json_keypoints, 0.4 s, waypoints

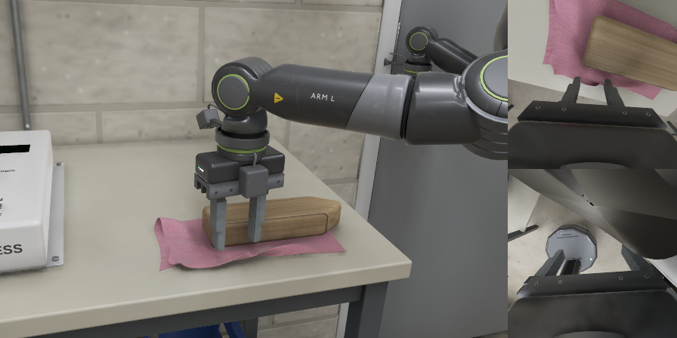R 325 -234 855, 0 0 -100, 0 -100 0, 110. L 412 539 859, 0 0 -100, -55 -84 0, 45. Camera 129 1100 1207, 40 -84 -37, -89 -44 6
{"right": {"points": [325.3, -233.7, 975.0, 325.1, -168.9, 854.8, 325.1, -298.9, 855.1]}, "left": {"points": [411.8, 538.4, 979.4, 394.5, 511.6, 859.3, 430.1, 565.9, 859.6]}}

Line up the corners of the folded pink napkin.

{"right": {"points": [325.4, -233.5, 974.8, 325.1, -168.9, 854.7, 325.1, -298.9, 855.0]}, "left": {"points": [402.7, 530.5, 979.3, 381.5, 506.6, 859.2, 424.7, 555.0, 859.4]}}
